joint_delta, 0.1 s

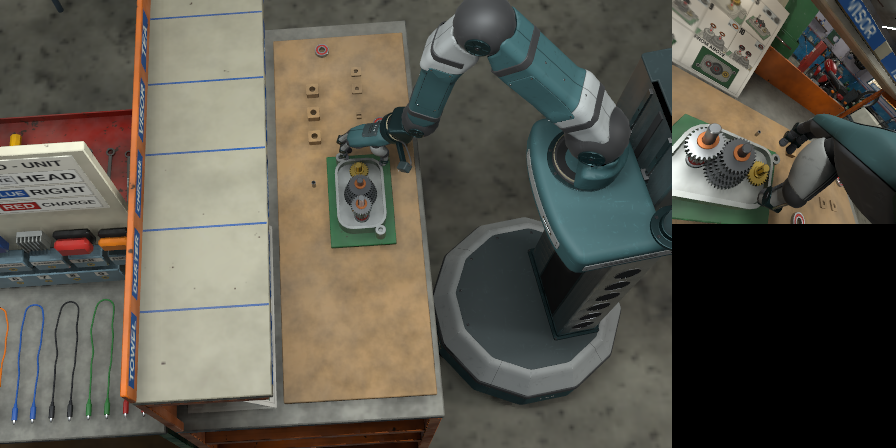R joints 28 38 134 -29 0, 452 -192 144, 0 0 -100, 88 -47 0, 66, tips 15 7 124, 24 88 125, 6 87 125. Torso joints 830. Camera 603 628 1827, -3 -37 -93, -98 19 -4

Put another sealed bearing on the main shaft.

R566551476473499488t500505500i500491500m500495500
